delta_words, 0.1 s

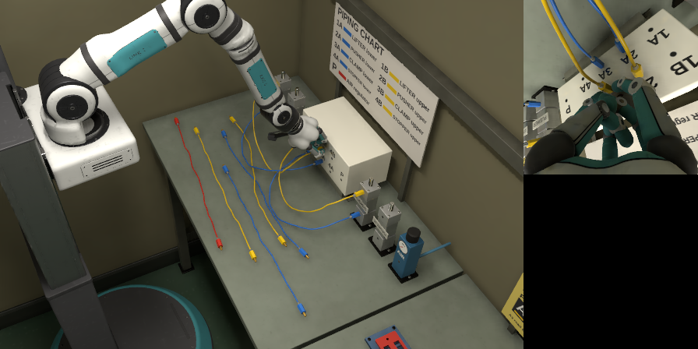R 172 1264 1306, 54 79 27, 71 -61 35, 24, tips 0 32 89, 16 -5 147, -3 -11 124, 8 -14 107, -16 -5 146. Base. Camera 1398, 0 73 68, 100 0 0

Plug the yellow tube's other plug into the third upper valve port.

R left 10 near 4 tipaway 1 tipright 2 open 7t500496510i500500499m491495487r504498487l500500500 B500500500
